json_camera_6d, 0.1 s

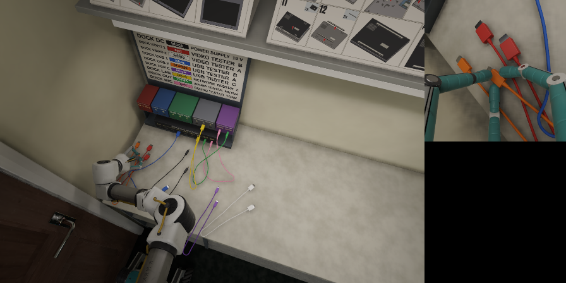R -371 75 1180, 10 -12 99, -15 98 14, 14, tips 0 -12 200, 14 5 200, -12 6 200. Base. Camera 1097, 1 -47 -88
{"arm": {"position": [-0.371, 0.075, 1.180], "rotation": [0.983, 0.166, -0.082, -0.154, 0.979, 0.137], "gripper": 0.014, "thumb": [0.000, -0.012, 0.200], "index": [0.014, 0.005, 0.200], "middle": [-0.012, 0.006, 0.200]}, "base": [0.000, 0.000, 0.000]}

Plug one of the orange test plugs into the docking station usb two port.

{"arm": {"position": [-0.370, 0.076, 1.181], "rotation": [0.983, 0.167, -0.081, -0.155, 0.979, 0.136], "gripper": 0.000, "thumb": [0.000, -0.009, 0.199], "index": [0.007, 0.004, 0.198], "middle": [-0.006, 0.004, 0.198]}, "base": [0.000, 0.000, 0.000]}
